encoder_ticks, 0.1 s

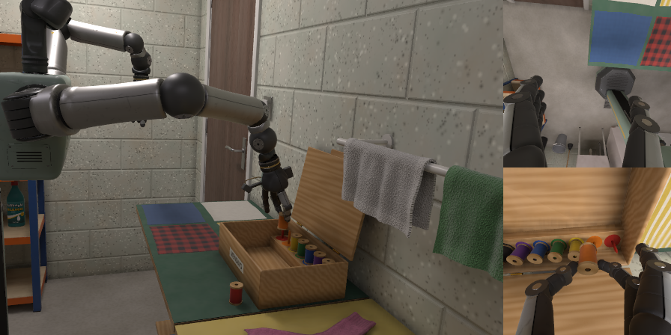R joints 104 30 -112 74 -64 1 46, 721 -223 147, 34 0 -94, 0 100 0, 27, tips 0 -22 145, 23 79 144, 0 23 146, -23 89 140. L joints 6 136 5 121 -72 44 -142, 375 422 342, 0 0 -100, 0 -100 0, 126, tips 0 76 145, 23 -74 147, 0 -74 147, -23 -74 147. Torso joints 723. Base. Camera 205 -1332 527, 34 92 -20, 94 -33 6
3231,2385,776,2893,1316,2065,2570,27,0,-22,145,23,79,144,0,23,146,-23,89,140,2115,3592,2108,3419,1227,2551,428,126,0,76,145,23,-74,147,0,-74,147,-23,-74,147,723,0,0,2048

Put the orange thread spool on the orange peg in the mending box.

3216,2334,775,2813,1323,2082,2549,12,0,-14,142,23,79,144,0,10,142,-23,90,140,2116,3592,2108,3420,1227,2552,428,126,0,76,145,23,-74,147,0,-74,147,-23,-74,147,723,0,0,2048
